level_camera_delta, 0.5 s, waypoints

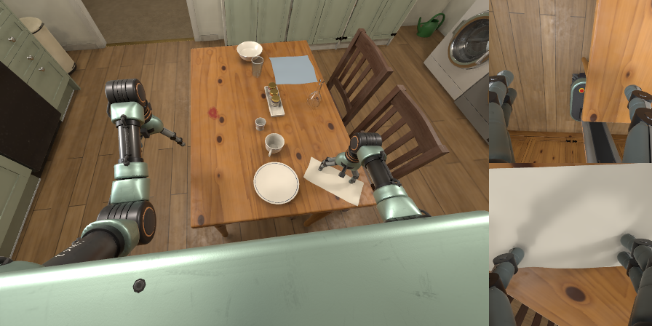R 392 788 369, 0 100 0, -86 0 51, 114, tips 0 -65 146, 12 66 146, -12 65 146. L -296 605 394, 0 100 0, 99 0 12, 126, tips 0 75 145, 12 -74 147, -12 -74 147. Camera 1555, 0 88 47, 100 0 0

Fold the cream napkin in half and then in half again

R508503479500535500499t500500500i500498500m500499501 L500500500500500500500
